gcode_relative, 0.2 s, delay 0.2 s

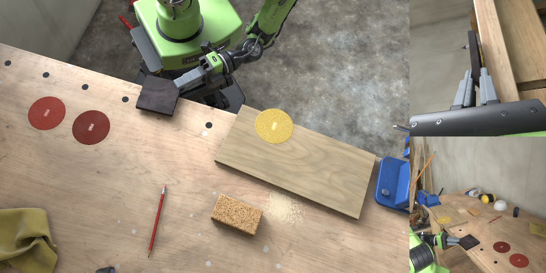R 262 -106 15, 6 -100 0, 0 0 -100, 13. Camera 746 -273 923, -33 17 -93, 45 90 0

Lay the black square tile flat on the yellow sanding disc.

G91 G1 X-0.5 Y0.4 Z7.5 A0.0 B0.0 C0.0 S0.2
